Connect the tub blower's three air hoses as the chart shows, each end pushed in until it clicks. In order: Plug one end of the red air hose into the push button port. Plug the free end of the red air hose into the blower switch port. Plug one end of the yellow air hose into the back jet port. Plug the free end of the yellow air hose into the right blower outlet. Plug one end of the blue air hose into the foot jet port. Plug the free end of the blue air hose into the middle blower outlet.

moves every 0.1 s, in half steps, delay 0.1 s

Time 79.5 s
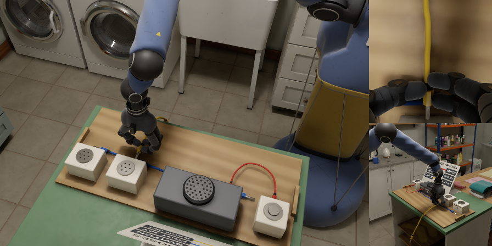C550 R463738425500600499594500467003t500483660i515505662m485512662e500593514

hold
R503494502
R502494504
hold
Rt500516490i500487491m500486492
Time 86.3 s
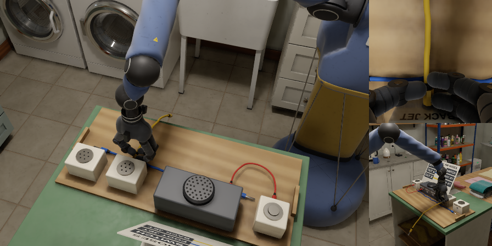C550 R460737415499600495592499462003t500483661i515504662m485512662e500594508

R503496502500500500500
hold
hold
hold
hold
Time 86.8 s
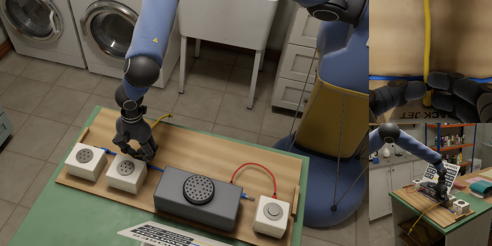C550 R460737414499600495592499462003t500483661i515504662m485512662e500594508

hold
hold
hold
hold
hold
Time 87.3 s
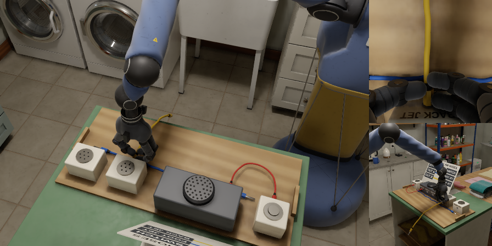C550 R460737414499600495592499462003t500483661i515504662m485512663e500594508

hold
Rt500518488i500488491m500484490
Rt500509494i500500496m500494494
Rt500497499i500512499m500505497
Rt500494498i500512499m500509498
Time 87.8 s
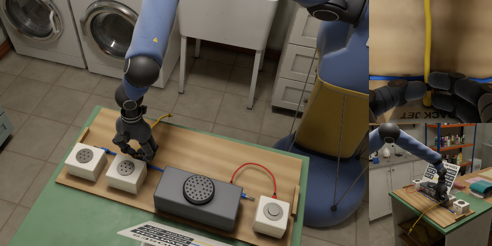C550 R460737414499600495592499462006t500483660i515509661m485513661e500594508

Rt500493499i500515499m500510499
Rt500495499i500509499m500506500
R502496501t500498499
Rt500501500i500501500
Rt500501500
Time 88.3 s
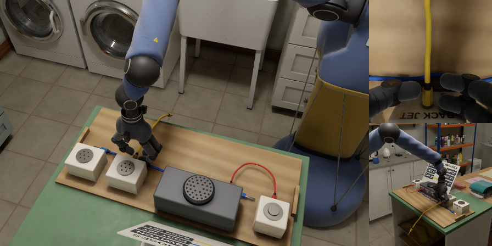C550 R460736414499600495592499462023t500476658i515522660m485522660e500594508

hold
R502498501502498501500
R501500503503492499500
R501500503504488498500
R501502503506486499500
